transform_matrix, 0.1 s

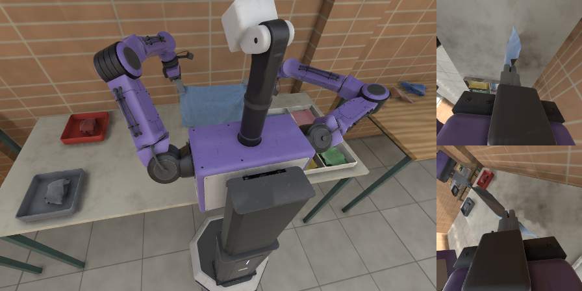R 520 -166 1116, 40 78 -48, 66 -61 -44, 2. L 533 151 1111, -3 -23 -97, 100 -9 -1, 2. Base. Camera -306 190 1667, 63 -17 -76, -23 -97 3
right matrix: 0.635 0.663 0.397 0.520 0.148 -0.609 0.779 -0.166 0.758 -0.436 -0.484 1.116; gripper: 0.002
left matrix: 0.084 0.996 -0.033 0.533 0.970 -0.089 -0.228 0.151 -0.230 -0.013 -0.973 1.111; gripper: 0.002
base: 0.000 0.000 0.000

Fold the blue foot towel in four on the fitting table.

right matrix: 0.686 0.560 0.464 0.524 0.034 -0.663 0.748 -0.168 0.727 -0.497 -0.474 1.108; gripper: 0.000
left matrix: 0.053 0.998 -0.015 0.536 0.984 -0.055 -0.168 0.152 -0.169 -0.006 -0.986 1.114
